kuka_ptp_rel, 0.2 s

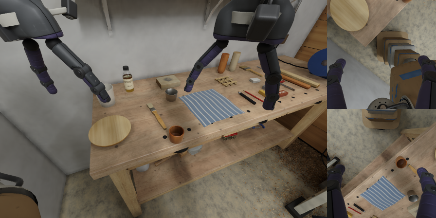R joints 160 -19 -140 64 -5 88 129, 347 15 319, 0 0 -100, 0 100 0, 126, tips 0 -74 146, 0 74 147. L joints 4 142 50 118 -81 68 -112, 233 290 318, 8 -11 -99, 5 -99 11, 126, tips 0 75 146, 0 -74 147. Torso joints 480. Camera 99 37 460, 70 31 -64, 41 -91 0

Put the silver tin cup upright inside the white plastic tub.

R: PTP_REL {A1 -0.02, A2 0.01, A3 -0.01, A4 0.09, A5 0.00, A6 -0.09, A7 -0.01}
L: PTP_REL {A1 4.07, A2 -4.86, A3 -6.33, A4 -2.62, A5 0.95, A6 -2.83, A7 -1.95}
